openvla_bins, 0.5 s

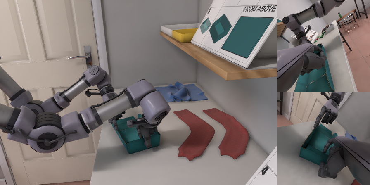R 24 189 828, 6 92 38, -23 -36 90, 16, tips 15 25 108, 23 69 108, 5 44 70, -11 40 63, -27 38 56. L -104 138 942, 20 97 15, -39 -7 92, 0, tips 32 -78 94, 27 -113 120, 5 -40 64, -11 -37 58, -27 -36 55. Base. Camera 490, -6 -93 -35

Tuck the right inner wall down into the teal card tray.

126 120 125 187 108 137 0 129 129 127 128 128 128 128 128 128 128 128 128 128 128 128 130 130 129 128 128 128 0 128 128 128 128 130 129 128 128 128 128 128 128 128 128 128 128 128 128
